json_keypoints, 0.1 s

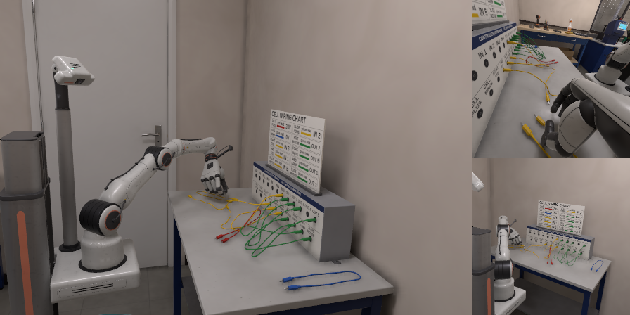R 649 284 38, 35 -24 -90, -55 -84 1, 9, tips 25 45 154, 25 88 157, 9 62 105, -14 57 94, -31 55 84. Base. Camera 66 -1282 573, 37 91 -20, 93 -37 4
{"arm": {"points": [606.7, 312.6, 146.9, 657.0, 296.1, 38.3, 641.3, 272.3, 38.4], "thumb": [24.6, 45.3, 154.3], "index": [24.8, 88.5, 156.7], "middle": [9.1, 61.8, 105.1], "ring": [-14.1, 57.3, 93.6], "little": [-30.6, 55.4, 84.1]}, "base": [0.0, 0.0, 0.000]}

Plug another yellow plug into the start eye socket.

{"arm": {"points": [623.4, 303.4, 127.7, 673.7, 286.6, 19.1, 657.6, 262.5, 19.2], "thumb": [24.7, 45.4, 154.3], "index": [24.6, 88.1, 156.5], "middle": [8.9, 62.2, 105.1], "ring": [-14.2, 57.3, 93.6], "little": [-30.1, 55.4, 83.8]}}
